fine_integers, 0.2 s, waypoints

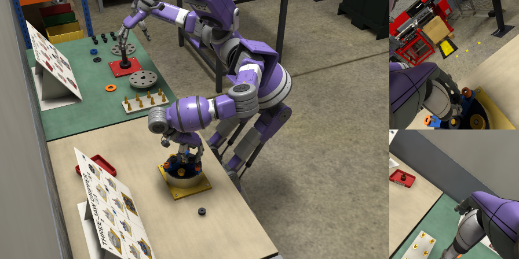R 422 -156 332, 0 0 -100, 100 0 0, 96, tips 15 -12 123, 21 106 124, 4 106 125, -13 107 122. L 427 390 119, 0 0 -100, 99 -15 0, 17, tips 14 -30 124, 24 -63 125, 4 -62 125, -10 -43 56. Base. Camera 888 1447 1211, -32 -70 -64, -90 43 -2
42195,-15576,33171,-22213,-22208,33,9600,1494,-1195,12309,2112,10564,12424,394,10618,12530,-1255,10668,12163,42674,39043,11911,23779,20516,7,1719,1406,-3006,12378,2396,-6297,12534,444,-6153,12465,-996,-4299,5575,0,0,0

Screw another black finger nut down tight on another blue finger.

42165,-15583,33187,-22214,-22208,27,9600,1493,-1193,12310,2112,10562,12425,393,10616,12531,-1256,10666,12164,42672,39040,12012,23506,20827,9,283,1559,-4705,11829,2196,-5297,12234,545,-5351,12165,-994,-4261,5574,-8,1,-1
